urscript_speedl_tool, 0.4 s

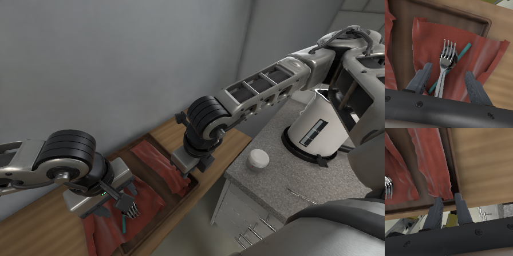R -12 370 200, -19 98 5, 70 10 71, 23. L -185 390 126, 0 100 1, -70 1 -71, 61. Base. Head -22 45. Camera 449, 0 71 71, 100 0 0

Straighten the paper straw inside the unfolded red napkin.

speedl(in_tool([0.000, 0.000, 0.000, 0.00, 0.00, 0.00]), a=5) # right
rq_move(201) # right
speedl(in_tool([0.069, 0.016, 0.015, 0.00, 0.00, 0.00]), a=5) # left
rq_move(101) # left
set_base([0.000, 0.000, 0.000])
set_head([0.00, 0.00])
